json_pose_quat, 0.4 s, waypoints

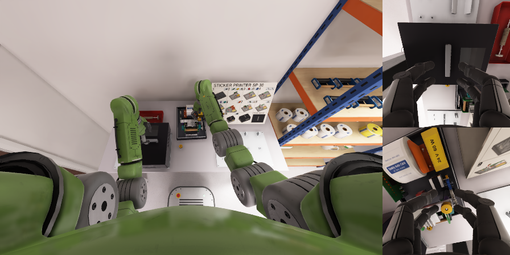R 594 -59 113, 0 0 -100, -26 -97 0, 31, tips 18 -24 147, 18 23 147, -18 24 147, -18 -24 147. L 408 253 195, 0 0 -100, 100 0 0, 46, tips 18 31 147, 18 -31 147, -18 -31 146, -18 31 147. Base. Head 0 60. Camera 100 1 827, 50 0 -87, 0 -100 0
{"right": {"position": [0.594, -0.059, 0.113], "rotation": [0.001, -0.992, 0.129, 0.001], "gripper": 0.031, "thumb": [0.018, -0.024, 0.147], "index": [0.018, 0.023, 0.147], "middle": [-0.018, 0.024, 0.147], "ring": [-0.018, -0.024, 0.147]}, "left": {"position": [0.408, 0.253, 0.195], "rotation": [0.001, 0.706, 0.709, 0.001], "gripper": 0.046, "thumb": [0.018, 0.031, 0.147], "index": [0.018, -0.031, 0.147], "middle": [-0.018, -0.031, 0.146], "ring": [-0.018, 0.031, 0.147]}, "base": [0.000, 0.000, 0.000], "head": [0.002, 1.048]}

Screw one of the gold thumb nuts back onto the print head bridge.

{"right": {"position": [0.595, -0.051, 0.113], "rotation": [0.000, -0.995, -0.096, 0.000], "gripper": 0.032, "index": [0.018, 0.024, 0.147], "middle": [-0.018, 0.024, 0.146]}, "left": {"thumb": [0.018, 0.030, 0.147], "index": [0.018, -0.031, 0.146], "middle": [-0.018, -0.032, 0.146], "ring": [-0.018, 0.032, 0.147]}}
